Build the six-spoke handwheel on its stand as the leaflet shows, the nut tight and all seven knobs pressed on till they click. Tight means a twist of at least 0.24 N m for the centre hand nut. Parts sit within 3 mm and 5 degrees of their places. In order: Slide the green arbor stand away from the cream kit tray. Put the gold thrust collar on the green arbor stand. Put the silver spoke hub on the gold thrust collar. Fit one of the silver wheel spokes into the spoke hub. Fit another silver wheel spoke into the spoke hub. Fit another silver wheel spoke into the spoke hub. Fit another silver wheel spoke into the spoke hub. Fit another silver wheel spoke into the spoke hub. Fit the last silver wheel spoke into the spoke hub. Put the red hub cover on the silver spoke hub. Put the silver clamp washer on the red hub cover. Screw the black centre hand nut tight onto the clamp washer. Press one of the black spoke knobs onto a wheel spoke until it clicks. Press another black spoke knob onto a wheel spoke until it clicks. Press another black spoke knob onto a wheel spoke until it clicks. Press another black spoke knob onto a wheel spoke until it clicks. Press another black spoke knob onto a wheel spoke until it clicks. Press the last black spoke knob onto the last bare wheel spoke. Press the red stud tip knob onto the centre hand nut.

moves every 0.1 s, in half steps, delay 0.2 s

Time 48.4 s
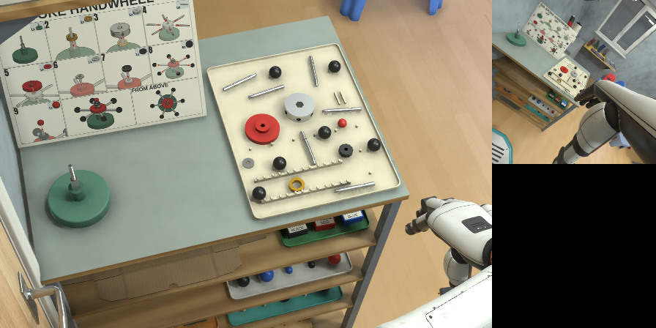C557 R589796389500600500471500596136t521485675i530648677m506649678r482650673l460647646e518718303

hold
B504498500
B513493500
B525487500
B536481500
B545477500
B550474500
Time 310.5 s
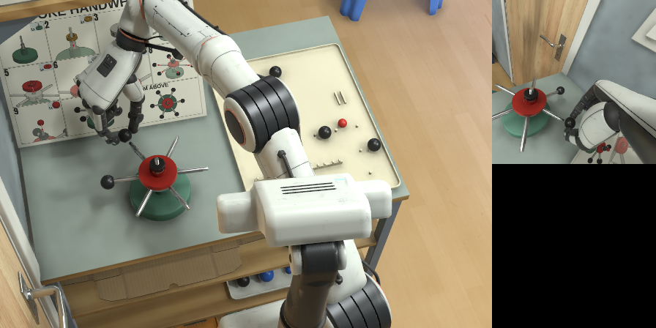C557 R448835484511598486422500437012t521542676i522588677m510564589r486561580l469560572e515748432

R506498494
R504500495
R504502495
R504500495
hold
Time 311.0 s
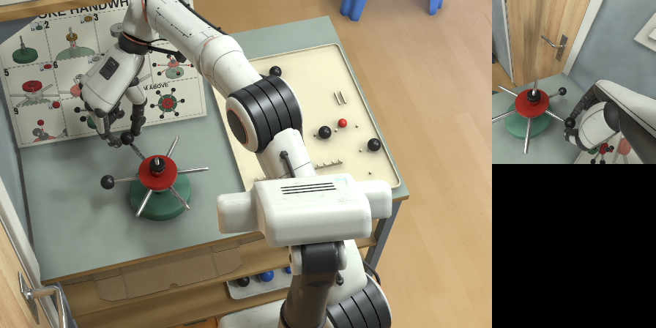C557 R449836483511598486422500437012t521542676i522588677m510564589r486561580l469560572e516746431

hold
hold
R503504498
R503510498
R505508497
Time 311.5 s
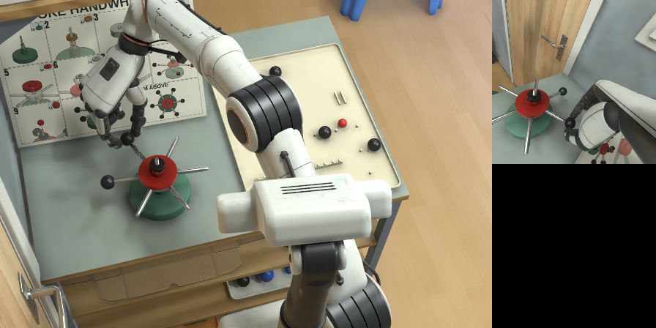C557 R449836483511598486422500437012t521542676i522588677m510564589r486561580l469560572e516746431

R506504494i501494499r500501499
R507498491t500505499i500496500
R509498488t501504499i500497500m500500502r500500501l501499501
R509498488i501495499
R509498488t504506499i501493498m499500501r499500500
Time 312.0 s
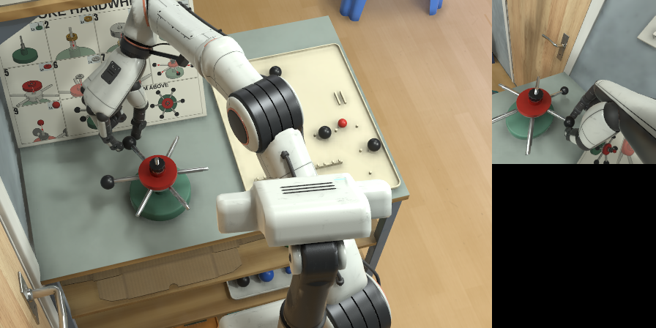C557 R450837482511598486422500437010t520544676i522588678m510564589r486561579l469560572e516745430

R508498490t504507498i501492497l500501500
Rt505508498i501490497m500500499
Rt506508498
Ri501491498
Ri501492498
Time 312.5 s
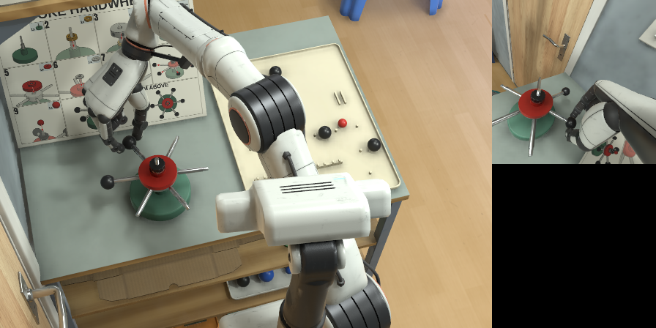C557 R450837481511599487422500437011t518543676i522588678m509564589r485561580l469560573e517744429

R500498500t507506499i501494498
R496498505t506504500i500495499m500500501
R496498505i500496499m500500502r500500501l501499501
Rt502503499i500497499m500499503r500499502l501499502
Ri500497499m500499504r500499503l501499503
Rt500502499l501499503
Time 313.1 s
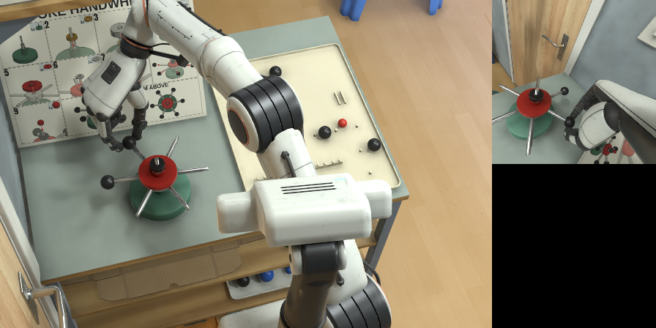C557 R450837482511598486422500437011t522543676i522588678m510564590r485561580l469559573e516746430

Rt500502500i500498500l501499501
Rt500501500i500499500m500500499r500500499l500500499
Rt500499500i500501500m500500498l500501498
hold
Rt500498500i500502500
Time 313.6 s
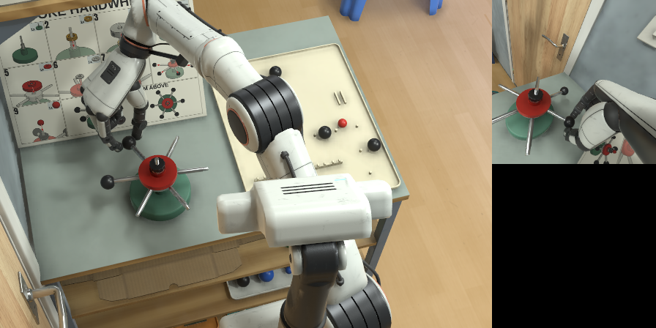C557 R449837482511598486422500437012t522543676i522589678m510562593r485560583l469558575e516746430

Rt501497500i500503500
Rt500494500i499507500m500500502r500500501l500499502
Ri500507500m499499507r500498506l501498505
Ri500505500m499499506r500498507l500499505
Ri500502500r500500505l500501504
Rm500500503r500500503l501500502
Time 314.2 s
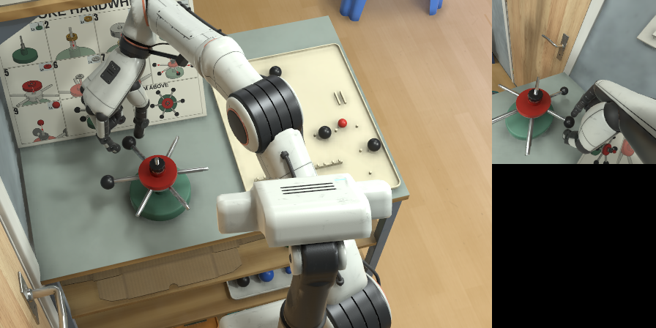C557 R449837482511598486422500437021t522536676i521596678m510562595r486559585l469557577e516746430

Rm500500503r500500503l501500502
R503496498m500500503r500500503l501500502
R503496501m500500503r500500502l500500502
R504492502m500500503r500499502
R513468511501502502500m500500503l500499501
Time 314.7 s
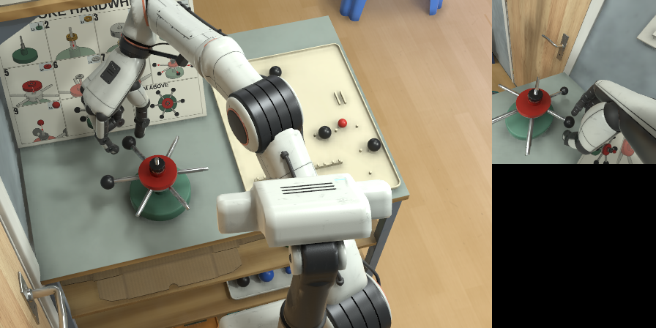C557 R449837482511598486422500437023t522535676i522598678m509561600r486558592l469557582e516746430

R530442524505506504500m500501503l501499501
R566448545510516513500
R598472563516526519500l501499501
R611486571521532520500
R612490569525534518500
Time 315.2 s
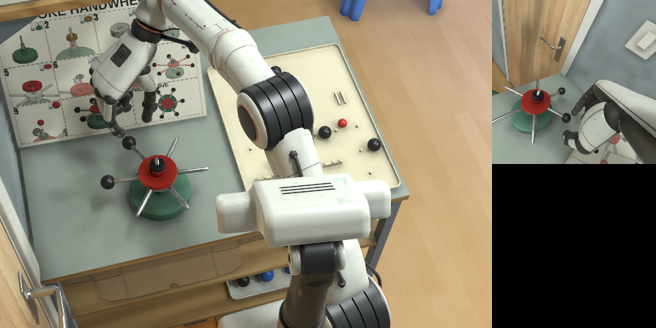C557 R456828488506599490419499442023t522535676i522599678m509561605r486557594l469556584e522741429

R612494564528536516500
R611500562531538514500
R613506566534540510500
R609512568534540506500
R604516571531540501500
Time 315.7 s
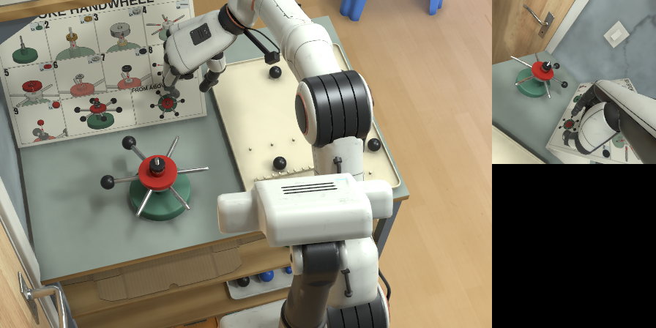C557 R485827509489598514404493471023t522535676i522599678m509562605r486557594l470556584e542728419

R602520570530540496500
R598526568528538493500
R593532564523534491500
R580540557517528490500
R564546546511522491500
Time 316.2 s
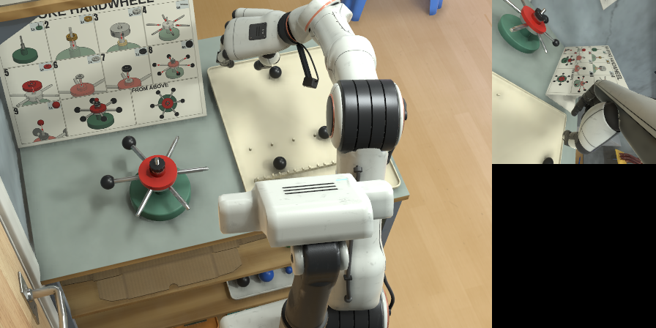C557 R514831530498591542400495507023t522535676i522599678m509562605r486557594l470556584e550724414

R541544527508514493500
R519540509
R504534500
R500526500
R499514498
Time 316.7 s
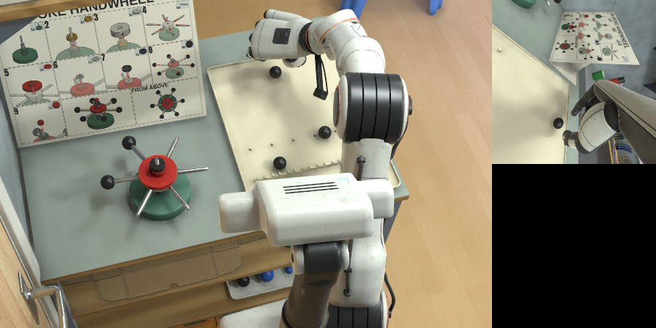C557 R530843541511587548403499523023t522535676i522599678m509562605r486557594l470556584e553728420

hold
R499496498500500500500
hold
hold
hold
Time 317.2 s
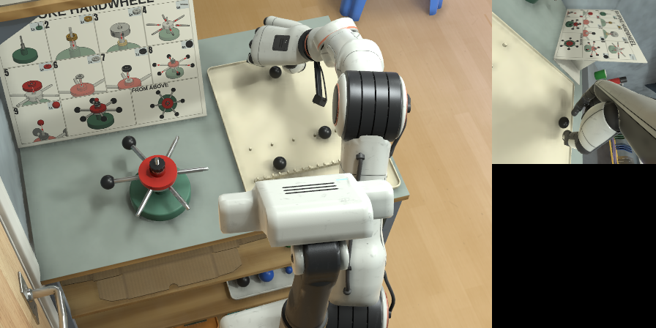C557 R530847541511587549403499523023t522535676i522599678m509562605r486557594l470556584e553729422

hold
hold
R499498498
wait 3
R501514497
R501530497
R502528499
R502516499
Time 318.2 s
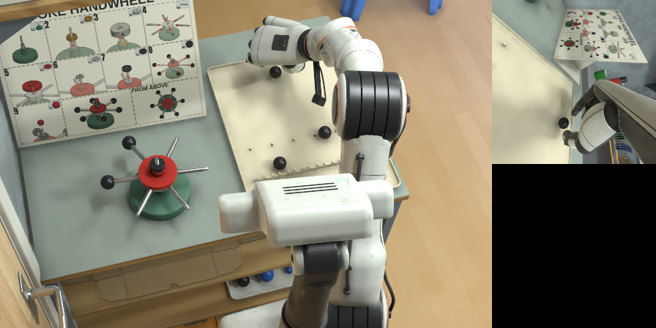C557 R530848541511587549403499523023t522535676i522599678m509562605r486557594l470556584e553729423

R501506497
hold
R501498497
hold
Rt500501501i500497500
Rt500503501i500495500
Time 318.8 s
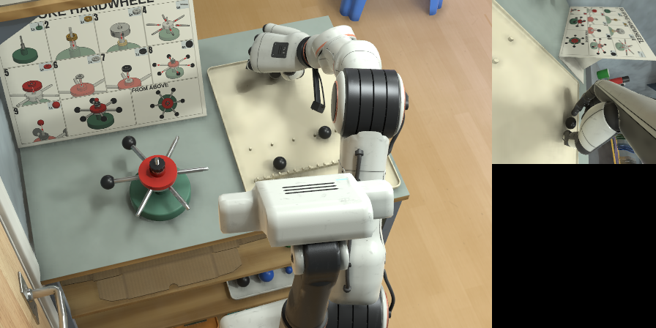C557 R530853541511587549403499523023t522535676i522599678m509562605r486557594l470556584e553731425

Rt500504500
Rt500506500i500495500
Rt500506500i500495500
Ri500495500
Rt500505500i500495500
Rt500502499i500498499
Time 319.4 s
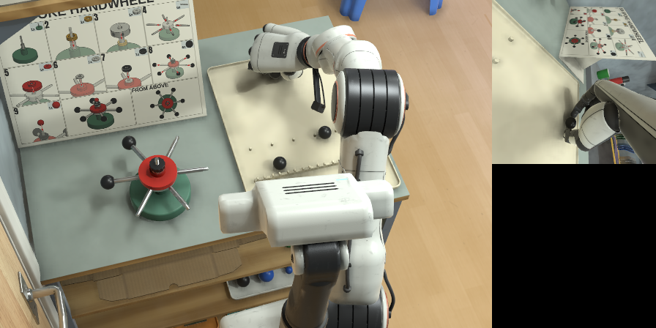C557 R530853541511587549403499523015t521541677i522592678m509562605r486557594l470556584e553731425

Rt500506498i500495498m500500499r500500498l500500499
Rt501509497i501491497m500500495r500500496l501500496
Rt501508498i501493498r500500496
Rt501504499i501496499m500500495r500500496l501501496
Rm500500496r500500496l501501496
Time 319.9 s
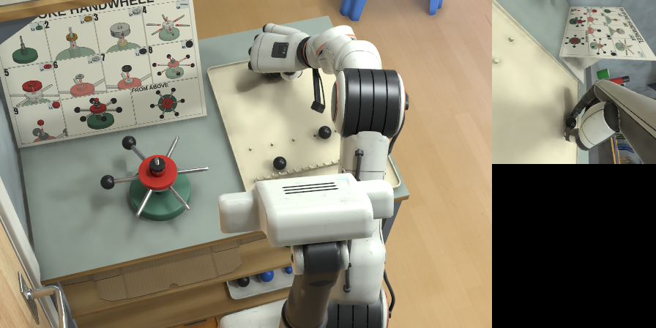C557 R530853541511587549403499523011t521543676i522589678m509562602r486557591l470556582e553731425

Rt500504499i500496499m500500496r500501496l500501497
Rm500500496l500501498
R502496499
R502486499r500502499
R499474498
